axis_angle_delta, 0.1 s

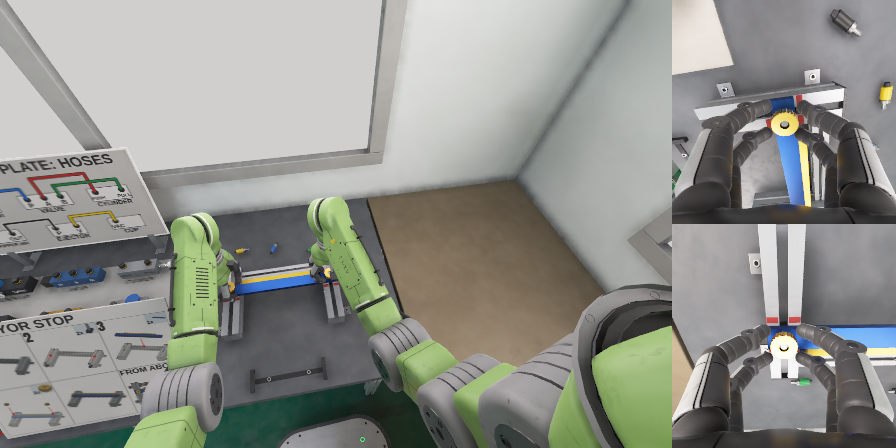R 520 -83 75, 0 1 -100, 3 100 1, 28, tips 19 -22 146, 18 22 146, -18 22 146, -18 -22 146. L 531 199 74, 0 0 -100, 98 -21 0, 27, tips 19 21 147, 18 -21 146, -18 -22 146, -18 21 147. Base. Camera 108 -15 819, 61 -13 -78, -20 -98 0

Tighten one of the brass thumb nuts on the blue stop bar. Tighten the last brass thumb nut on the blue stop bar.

right position: -0.1 0.0 -0.1; rotation: 0.00 0.00 1.00 27.3; gripper: 2.8; thumb: 0.0 0.0 0.0; index: 0.0 0.0 0.0; middle: 0.0 0.1 0.0; ring: 0.0 0.0 0.0
left position: 0.0 -0.1 0.0; rotation: 0.00 0.00 1.00 27.0; gripper: 2.7; thumb: 0.0 0.0 0.0; index: 0.0 0.0 0.0; middle: 0.0 0.0 0.0; ring: 0.0 0.0 0.0
